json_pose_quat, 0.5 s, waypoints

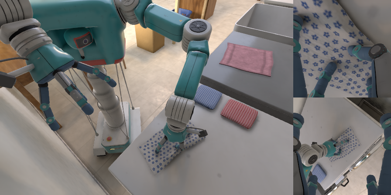R 556 164 328, 40 45 -80, -70 -42 -58, 126, tips 0 -73 123, 73 0 123, 0 73 124, -73 0 123. L 526 385 13, 1 -1 -100, 91 42 0, 28, tips 0 20 122, 74 0 122, 0 -21 122, -73 0 123. Camera 768 296 572, -65 1 -76, 8 100 -6
{"right": {"position": [0.556, 0.164, 0.328], "rotation": [0.306, -0.838, 0.446, -0.075], "gripper": 0.126, "thumb": [0.000, -0.073, 0.123], "index": [0.073, 0.000, 0.123], "middle": [0.000, 0.073, 0.124], "ring": [-0.073, 0.000, 0.123]}, "left": {"position": [0.526, 0.385, 0.013], "rotation": [0.005, 0.538, 0.843, -0.003], "gripper": 0.028, "thumb": [0.000, 0.020, 0.122], "index": [0.074, 0.000, 0.122], "middle": [0.000, -0.021, 0.122], "ring": [-0.073, 0.000, 0.123]}}

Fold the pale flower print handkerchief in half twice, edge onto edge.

{"right": {"position": [0.557, 0.165, 0.327], "rotation": [0.305, -0.838, 0.446, -0.075]}, "left": {"position": [0.515, 0.411, 0.006], "rotation": [0.006, 0.682, 0.731, -0.001], "gripper": 0.032, "thumb": [0.000, 0.023, 0.123], "index": [0.074, 0.000, 0.123], "middle": [0.000, -0.023, 0.123]}}
